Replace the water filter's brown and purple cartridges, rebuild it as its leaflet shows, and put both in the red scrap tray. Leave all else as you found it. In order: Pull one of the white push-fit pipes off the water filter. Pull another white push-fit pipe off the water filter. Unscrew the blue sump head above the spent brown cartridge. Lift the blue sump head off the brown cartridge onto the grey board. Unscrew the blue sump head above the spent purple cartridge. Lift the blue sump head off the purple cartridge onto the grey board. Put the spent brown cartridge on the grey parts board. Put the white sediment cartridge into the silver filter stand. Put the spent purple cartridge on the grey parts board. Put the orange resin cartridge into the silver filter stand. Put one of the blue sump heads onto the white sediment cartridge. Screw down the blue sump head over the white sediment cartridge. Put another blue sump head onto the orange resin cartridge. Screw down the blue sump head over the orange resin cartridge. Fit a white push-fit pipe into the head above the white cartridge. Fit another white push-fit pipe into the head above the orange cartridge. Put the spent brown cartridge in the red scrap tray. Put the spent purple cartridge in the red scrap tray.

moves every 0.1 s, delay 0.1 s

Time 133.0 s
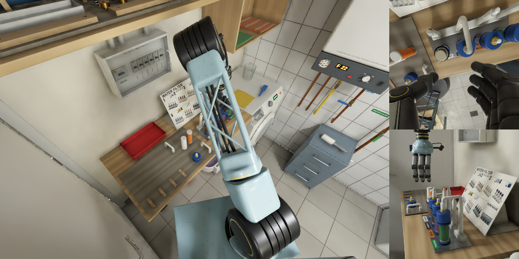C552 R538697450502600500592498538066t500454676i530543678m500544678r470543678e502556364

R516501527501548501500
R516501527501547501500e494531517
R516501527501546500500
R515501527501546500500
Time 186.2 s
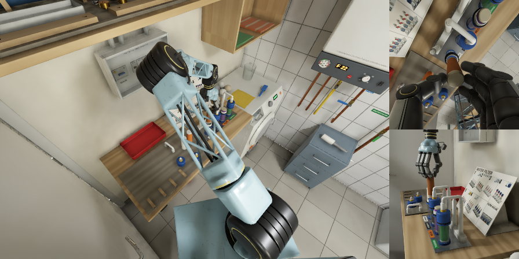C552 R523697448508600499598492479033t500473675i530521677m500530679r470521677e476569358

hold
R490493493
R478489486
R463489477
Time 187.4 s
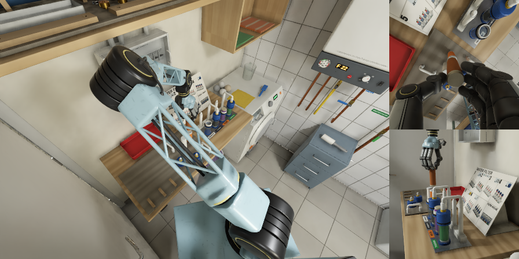C552 R484692423508600499598492479033t500473675i530521677m500530679r470521677e456559327

R452502471
R453510471
R455517472
R458525473
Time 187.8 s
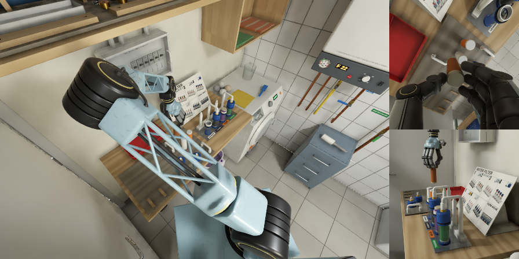C552 R464694412508600499598492479033t500473675i530521677m500530679r470521677e448561316

R460531475e479519482
R463535476500500500500
R464537478i500499500m500487497r500499500
R468540480
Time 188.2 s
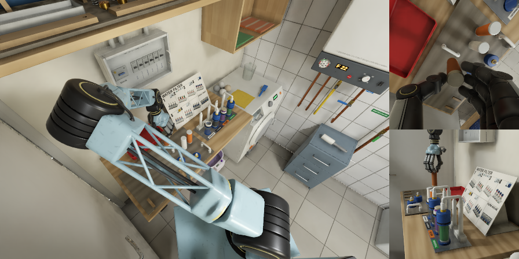C552 R448708402509600498597491479033t500473675i530521677m500530679r470521677e440570309

R473541483
R482538488
R490531494
R498522499e495516504
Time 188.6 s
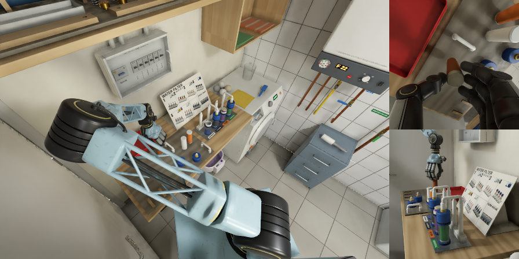C552 R438724395509600498597491479033t500473675i530521677m500530679r470520677e435580309

R500515500e497510503
R501507499e498505501
Re500501501
hold
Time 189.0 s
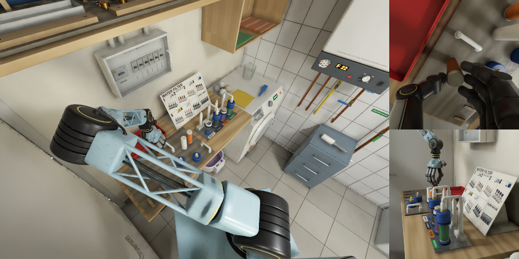C552 R438729395508600498597492479033t500473675i530521677m500530679r470520677e434583310

hold
hold
hold
R500500500t500506499m500490498
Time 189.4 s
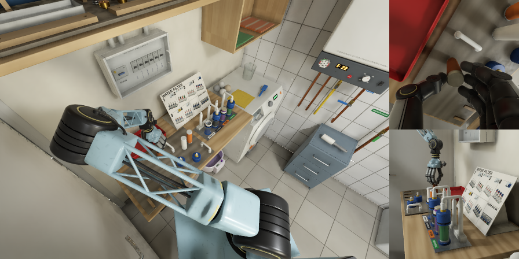C552 R438729395508600498597492479033t500473675i530521677m500530679r470520677e434582310

Rt500502499m500496499
Rt500499500m500501500
Ri500501500r500501500
Rt500499500i500502500m500501500r500502500
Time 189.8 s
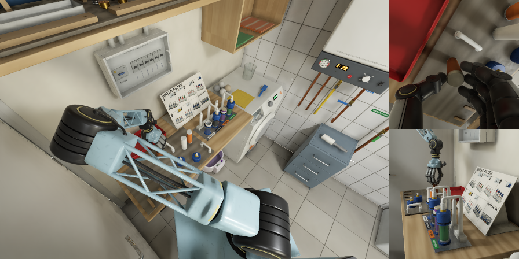C552 R438729395508600498597492479036t500472676i530521677m500532679r470520677e434582310

Rt500499500
Rt500497500i500504500m500503500r500504500
Rt500493500i500509501m500506499r500510501
Rt500490500i500513501m500508499r500513501
Rt500490500i500512501r500513501
Ri500508500m500502499
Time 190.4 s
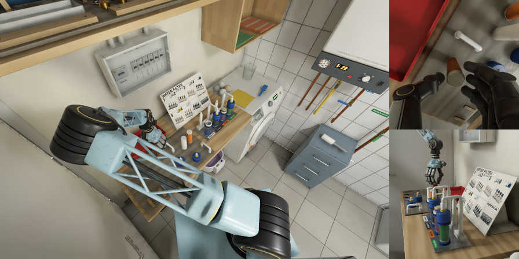C552 R438729395508600498597492479048t500466676i530530677m500537679r470530678e434582310

hold
R500498500i500502500m500499500
R500490500
R502480501
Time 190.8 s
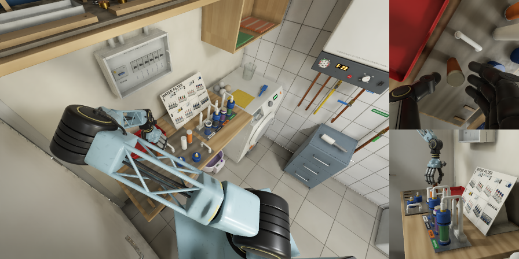C552 R438729395508600498597492479056t500460676i530537678m500539678r470538678e434582310

R513473505500502500500
R526473510500504500500
R541482517500507500500
R551491521500509500500e513493524
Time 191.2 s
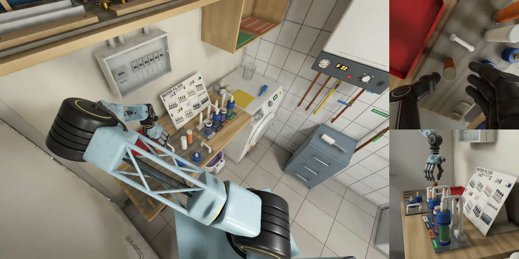C552 R443719397508600498597492477056t500459676i530538678m500539678r470538678e437575310

R557497523499510500500e514498530
R557497523499510500500
R554497522500509500500
R549497520500508499500
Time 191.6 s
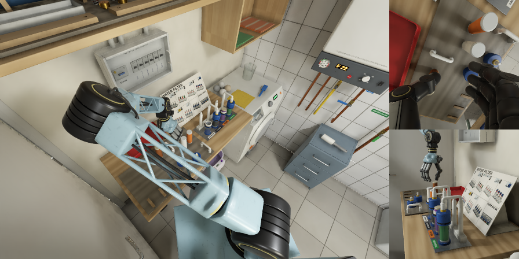C552 R464717406507600497593492464056t500459676i530538678m500539678r470538678e443573321

R537498515500507499500
R526499510500505500500e507502513
R513499505e502502505
Re500501501
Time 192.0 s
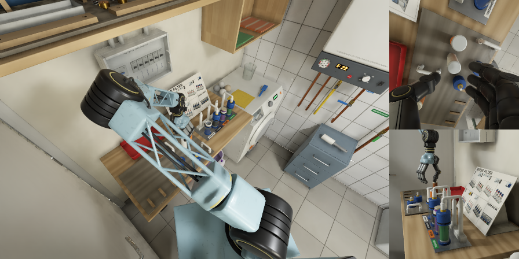C552 R481716413507600496589492455056t500459676i530538678m500539678r470538678e449573330

hold
hold
R498510500
R496520501
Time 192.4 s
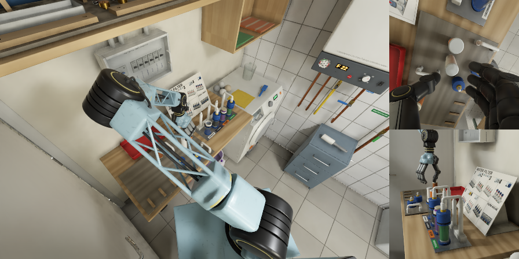C552 R481716413507600496589492455056t500459676i530538678m500539678r470538678e449573330

R496526501500500499500
R498524502
R500519500
R501514500
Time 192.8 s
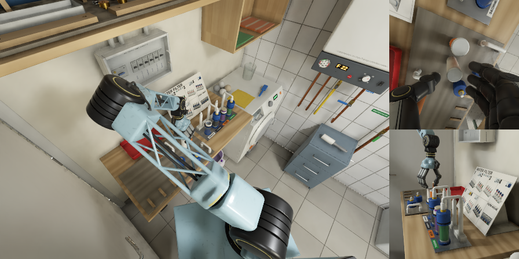C552 R480725413508600496589491455056t500459676i530538678m500539678r470538678e447579333

R500507500
R500502500
hold
hold
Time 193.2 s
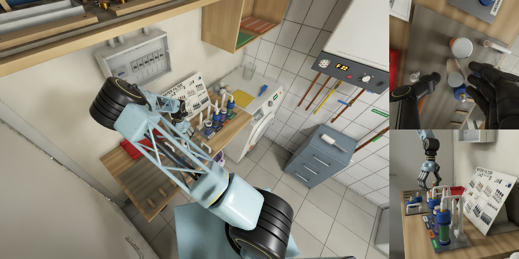C552 R480729413508600496589491455056t500459676i530538678m500539678r470538678e447581335

hold
Rt500503500i500497500m500496500r500497500
Rt500507500i500494500m500493500r500493500
Rt500510500i500491500m500490500r500490500
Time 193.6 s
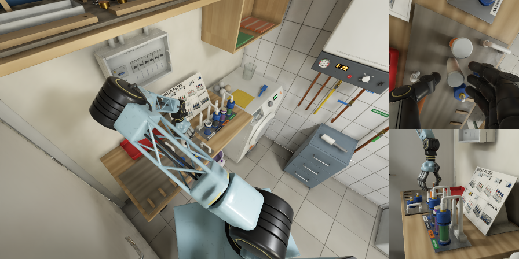C552 R480729413508600496589491455053t500460676i530536678m500537678r470537678e447581335

Rt500511500i500489500m500489500r500489500
Rt500502500i500499500m500499500r500499500
Rt500505499i500498500m500497499r500498499
Rt500508498i500497500m500495499r500497499
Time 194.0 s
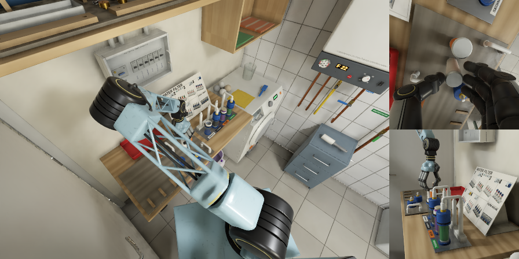C552 R480729413508600496589491455037t500469676i530529678m500529678r470528678e447581335

Rt500511497i500495499m500493498r500494499
Ri500496499
R500499499i500496499m500491498r500496499
R500497499m500489498
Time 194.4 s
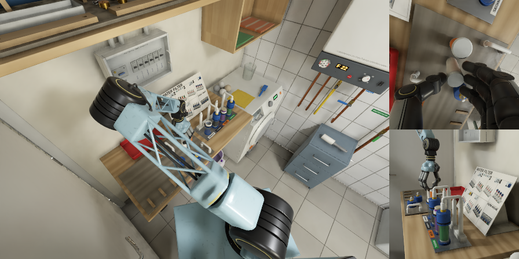C552 R480729413508600496589491455034t500473675i530524677m500530678r470523677e447581335

R500495499r500498500
R500490500
R500485500t500508498i500499500
R500485500
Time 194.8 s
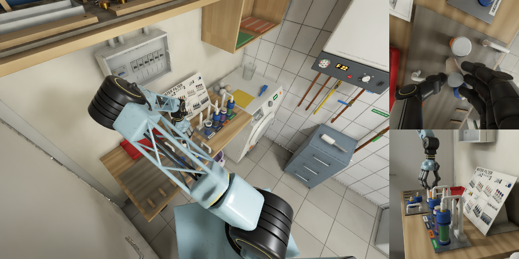C552 R479725413508600496589491455034t500473675i530522677m500530679r470521677e448578333

R501491500
Ri500499500m500487497r500499500
hold
hold
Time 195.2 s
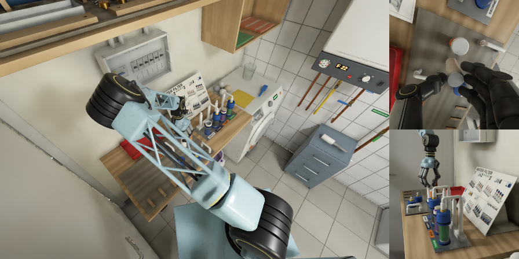C552 R480723413508600496589491455033t500473675i530521677m500530679r470520677e448577332

R500482499e500490492
R500463500e502479485
R499447500e505470480
R502443501e507468480
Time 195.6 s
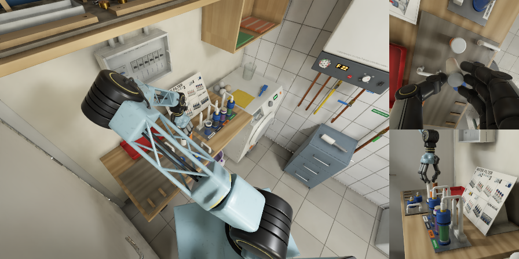C552 R480714413508600496589492455033t500473675i530521677m500530679r470520677e448573330

R508444507500499500500e511470486
R517451514499497500500e514477497
R531469524499495499500
R541487534499493499500
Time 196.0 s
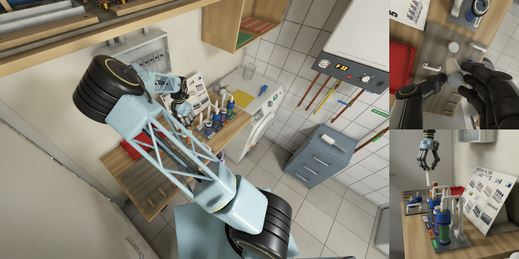C552 R484692417507600497590492458033t500473675i530521677m500530679r470520677e452561324

R547498539499492499500
R547501539499492499500
R547501537500492499500e522513538
R546503536500492499500
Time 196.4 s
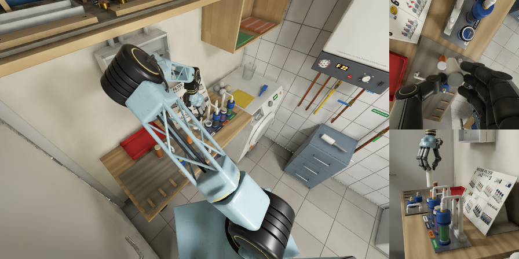C552 R504691434510599496595490469033t500473675i530521677m500530679r470520677e464564342

R545505537500493499500
R543507535500493499500
R532510526501495499500
R519512515501497499500
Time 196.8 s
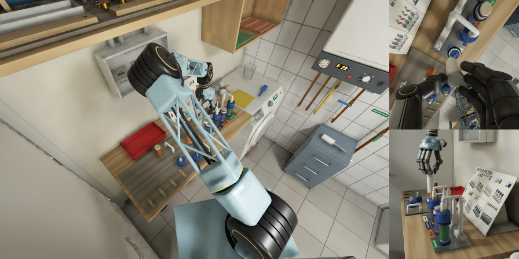C552 R520694446511599496597488478033t500473675i530521677m500530679r470520677e471568353

R507509506
hold
hold
hold
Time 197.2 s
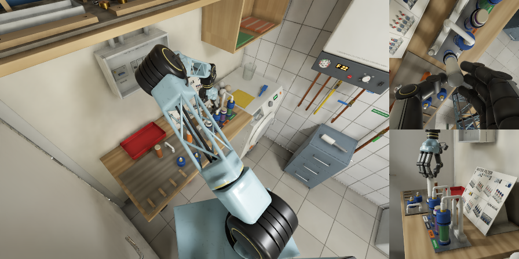C552 R523697449512599497597488479033t500473675i530521677m500530679r470520677e475571358

hold
R499503500500499501500
R500506500499499501500
R501508500499500501500
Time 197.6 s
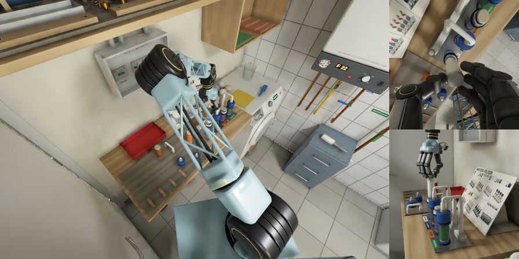C552 R523697449511599497597489480033t500473675i530521677m500530679r470520677e475571358

R500509500
R500509500t500508499m500486496
R500509499
hold
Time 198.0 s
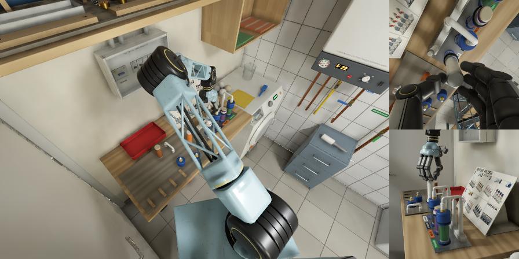C552 R523702449511599496597489480033t500473676i530521677m500530679r470520677e476574360

R500502500
hold
Rt500507498m500488497
Rt500506498
R500496500m500489497
R500491500t500505498
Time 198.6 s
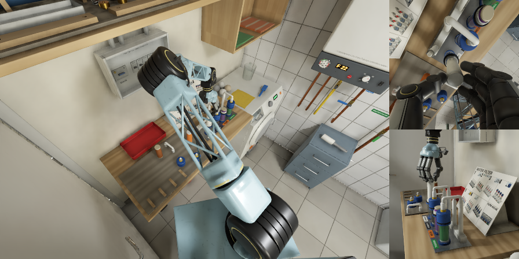C552 R523702449511599497597489480034t500473676i530521677m500530679r470520677e476574360

R500486500m500488496e498495496
R500485499t500506498
R500489499t500508498m500488497
R501494500t500510497i500499500m500488497r500499500
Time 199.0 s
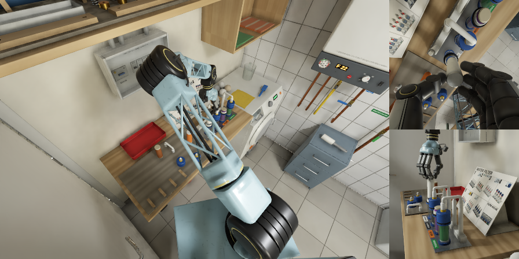C552 R523697449511599497597489480033t500472676i530521677m500529678r470520677e475571358

hold
Rm500487497
hold
R500500500
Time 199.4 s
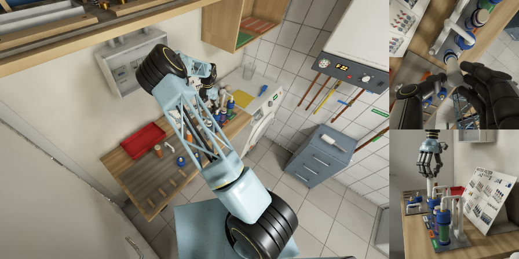C552 R523696449511599497597489480033t500473676i530520677m500529679r470519677e475571358

R501503500500500502500t500508498
R501507500500500503500
R502510500500500503500
R501511500500500502500t500507498i500501500
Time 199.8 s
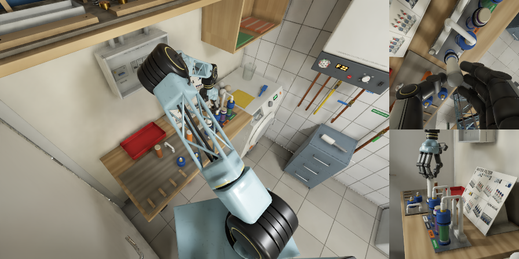C552 R524698449508600497598491480033t500472676i530520677m500529679r470519677e477571360

R500512499m500488496r500501500
R501512499500500501500
hold
R501502500
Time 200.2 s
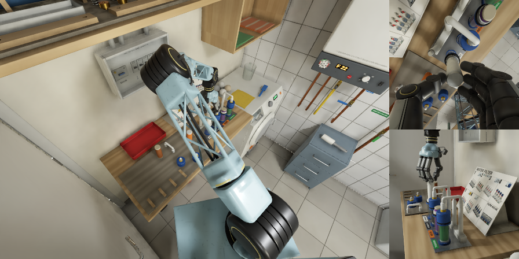C552 R524703449507600496598493480033t500472676i530520677m500529678r470519677e478573361

Rt500509498i500499500m500487497r500499500
R499500500
hold
R500507500m500487497
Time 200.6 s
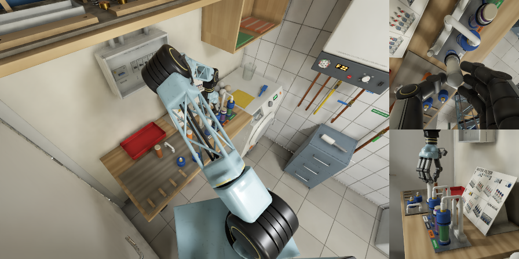C552 R524703449506600497598493480033t500473676i530520677m500529679r470519677e478573361

R500519500t500507498i500501500m500488497r500501500
R500531500t500506498m500489497e498519509
R501536500t500505498e498522510
R501535499501500500500i500501501r500501501e499521510
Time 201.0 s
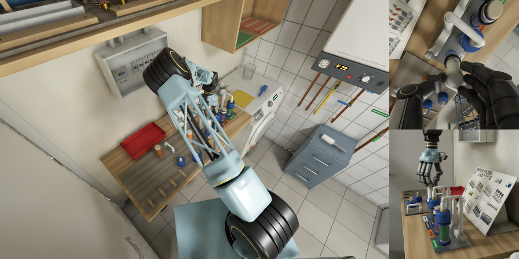C552 R524710449506600496598493480033t500473676i530520677m500530679r470519677e478577364

R501533499m500488497
R500528500t500508498
R500522500i500499500m500488497r500499500
R499513500r500499499
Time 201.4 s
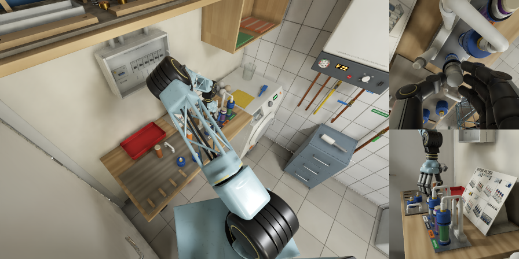C552 R524725449506600497598493480033t500472676i530521677m500529679r470521678e478587368

R500505499m500489497
hold
Rt500506498m500490497r500501500
hold
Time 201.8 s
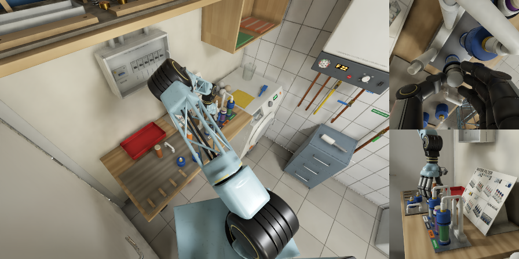C552 R524727449506600497598493480033t500472676i530521677m500529679r470519677e478587368

Rt500505499m500492498
Rt500502500m500497500r500499500
Rt500499500m500500501r500499500
Ri500501500m500501500r500501500
Rt500499500i500502500
R501501500t500499500m500501499r500502500
Rt500497500i500504500m500503500r500504500
Rt500492500i500509501m500506500r500510501
Rt500488500i500513501m500508500r500513501
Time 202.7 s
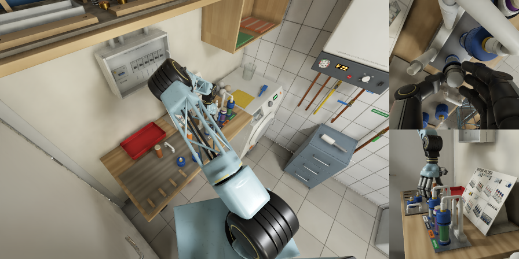C552 R524727449506600497598493480040t500469676i530524677m500532679r470523677e478587369

Ri500512501r500512501
Rt500495500i500508500m500503500
Rt500499499m500500499r500504500
R500498500m500499499r500502500
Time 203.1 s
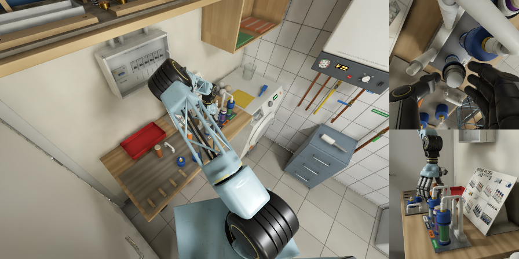C552 R524727449506600497598493480056t500459676i530537678m500539679r470536678e478587369

R500489500t500501500
R500478500m500499500r500501500
R500464500
R501454500e499473486
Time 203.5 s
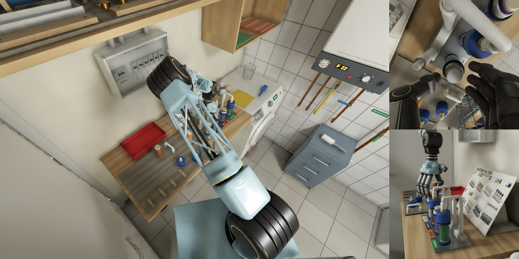C552 R524720449506600497598493480054t500460676i530538678m500538678r470537678e478582366

R503446504e500472485
R509445510500500500500e505476490
R523460524e516491506
R536480537
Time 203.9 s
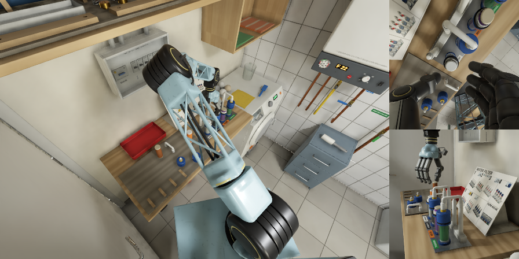C552 R526700451506600498598494480054t500460676i530538678m500537678r470537678e479573362

R545497546499500499500
R545501548500500499500
R542502544
R538501539
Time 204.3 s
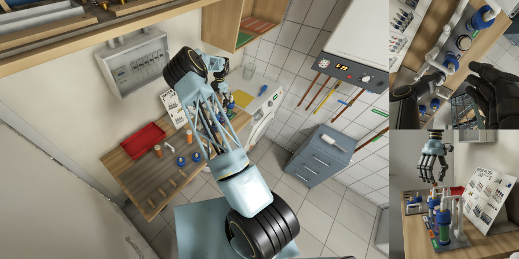C552 R545698471508600497598492480054t500460676i530538678m500537678r470537678e496583376

R530502531e528522519
R521501522502500500500
R510500511
hold
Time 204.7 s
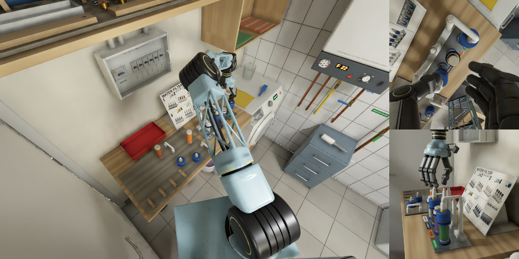C552 R555698481508600498598492480054t500460676i530538678m500537678r470537678e505589382

hold
hold
hold
R500512500
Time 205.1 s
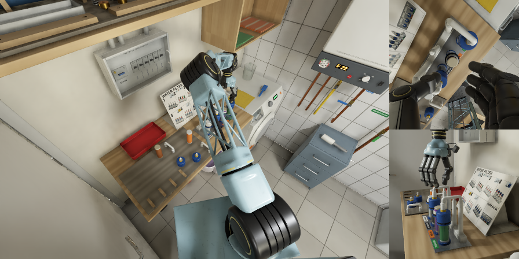C552 R555698481508600499598492480054t500460676i530538678m500537678r470537678e505589382

R501525500
R501534500
R501533500500500499500
R500533499
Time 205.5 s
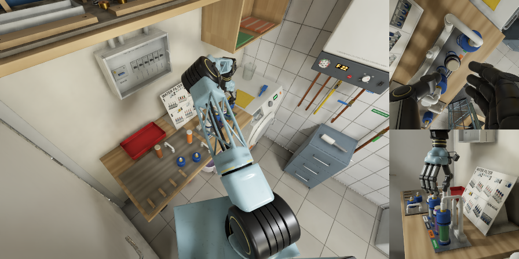C552 R555708481508600498598492480054t500460676i530538678m500537678r470537678e505593384

R500533499
R500532501e500521505
R500531500e501520505
R500525500e501517504
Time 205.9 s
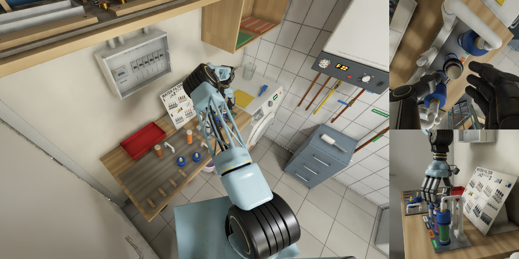C552 R555723481508600498598491480054t500460676i530538678m500537678r470537678e506604386

R500518500
R500509499
hold
R500499500
